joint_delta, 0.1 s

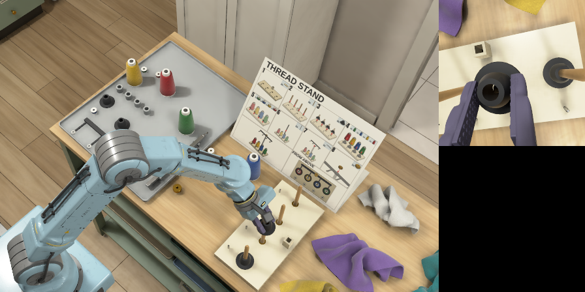R joints 26 35 -3 101 -68 44 -85, 516 -361 141, 0 -61 -79, -100 0 0, 30. Torso joints 530. Base. Camera -21 -639 1464, 42 34 -84, 66 -75 2

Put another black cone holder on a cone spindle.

R490528486509479470552470 B500500500
